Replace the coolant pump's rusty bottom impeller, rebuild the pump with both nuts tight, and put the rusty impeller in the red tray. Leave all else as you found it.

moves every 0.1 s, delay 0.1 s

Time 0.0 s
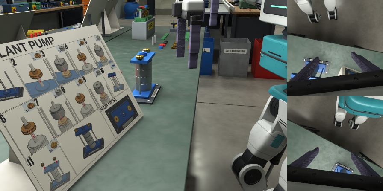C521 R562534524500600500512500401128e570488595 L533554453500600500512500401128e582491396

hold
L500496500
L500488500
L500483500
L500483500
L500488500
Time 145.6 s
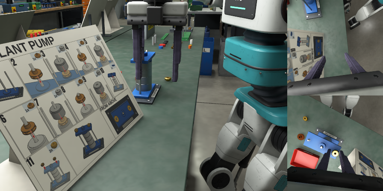C521 R498556475500600500529500404035e515498548 L509553409500600500598500478076e572490367

R500501500500469500500
hold
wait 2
R500499500500500500465
hold
hold
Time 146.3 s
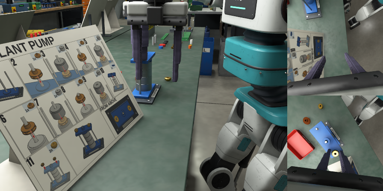C521 R498556475500600500554500416035e515499548 L509553409500600500598500478076e572490367

hold
hold
hold
R500500501501512500500
R500500501501534500500
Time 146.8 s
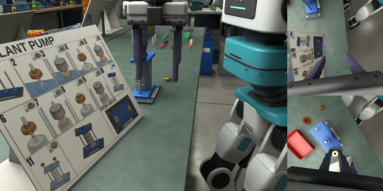C521 R498556475500600500552500415026e515499548 L509553409500600500598500478076e572490367

R500500501500549500500
R500500501500554500500
R500500501500554500500
R500500501500554500500
R500500500500555500500
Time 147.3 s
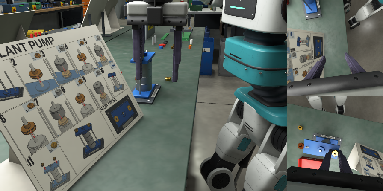C521 R498556475500600500463500407026e516497548 L509553409500600500598500478076e572490367

R500500500500555499500
R500500500500554499500e502492500
R500500501500554500500
R500500501500554500500
R500500500500554499500
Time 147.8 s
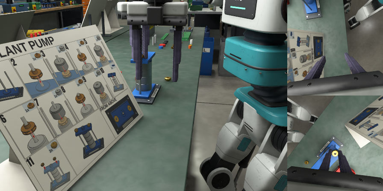C521 R498556475500600500401500485026e516493548 L509553409500600500598500478076e572490367

R500500500500554499500
R500500500500555499500
R500500500500555499500
R500500500500554500500
R500500500500554500500e503490500
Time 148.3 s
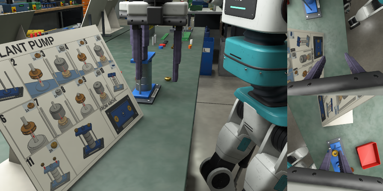C521 R499556475500600500437500577026e517490548 L509553409500600500598500478076e572490367

R500500500500554500500
R500500500500554500500
R500500500500554500500
R500500500500554500500
R500500500500554500500
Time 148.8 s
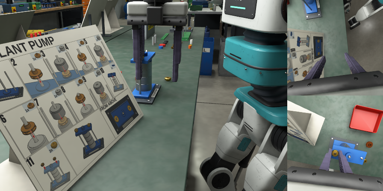C521 R499556475500600500534500594026e519485547 L509553409500600500598500478076e572490367

R500500500500555500500e505488499
R500500500500555500500
R500500500500542500500
R500500500500520500500
hold
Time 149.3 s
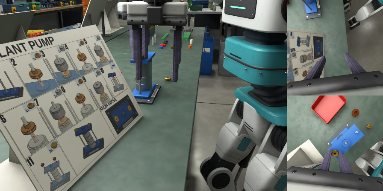C521 R499556475500600500594500533026e521481546 L509553409500600500598500478076e572490367

hold
R500500500499499500514
R500500500500499500509
R500500500500500500500
hold
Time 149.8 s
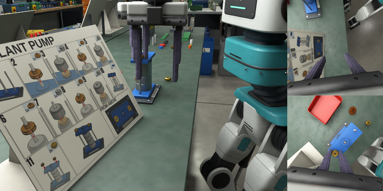C521 R499556475500600500595500532040e521481546 L509553409500600500598500478076e572490367

hold
hold
R500500500500496500500
R500500500500477500500
R500500500500457500500
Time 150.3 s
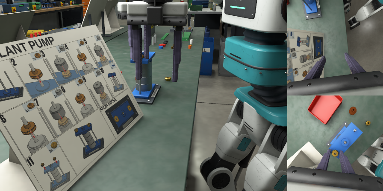C521 R499556475500600500592500539035e520482547 L509553409500600500598500478076e572490367

R499500501500448500500
R499500500500446500500
R500500500500445500500
R500501500500446500500
R500500501500446501500
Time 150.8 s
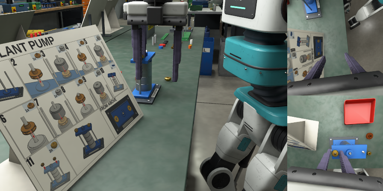C521 R498556475501600500518500598035e518487547 L509553409500600500598500478076e572490367

R500500500500446501500
R500500500500446500500
R500501500500446500500e499504500
R500500500500446500500
R501499500500445500500
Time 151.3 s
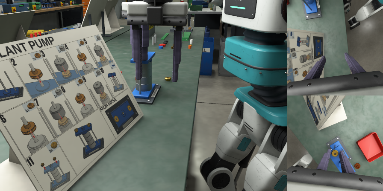C521 R498557475500600500425500566035e517491548 L509553409500600500598500478076e572490367

R500500500500445500500
R500501500500446500500
R500500500500446500500
R500500500500446500500
R500500500500446500500
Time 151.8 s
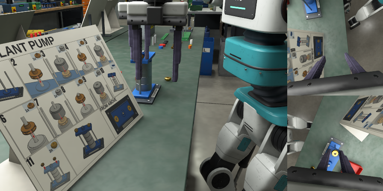C521 R499556475500600500405500469035e516495548 L509553409500600500598500478076e572490367

R500500500500446500500
R500500500500446500500
R500500500500446500500
R500500500500446500500
R500500500500446500500e500500500
